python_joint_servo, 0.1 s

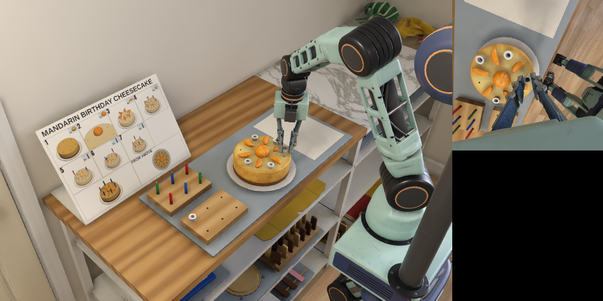R joints -38 22 -57 120 24 50 23, 416 -72 121, 0 0 -100, -82 -57 0, 18. Torso joints 380. Base. Camera -165 855 1016, 51 -57 -65, -74 -67 1
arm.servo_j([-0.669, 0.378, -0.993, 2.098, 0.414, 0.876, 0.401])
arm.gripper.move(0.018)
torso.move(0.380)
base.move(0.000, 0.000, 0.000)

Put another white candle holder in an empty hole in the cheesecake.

arm.servo_j([-0.667, 0.381, -0.990, 2.098, 0.418, 0.875, 0.400])
arm.gripper.move(0.009)
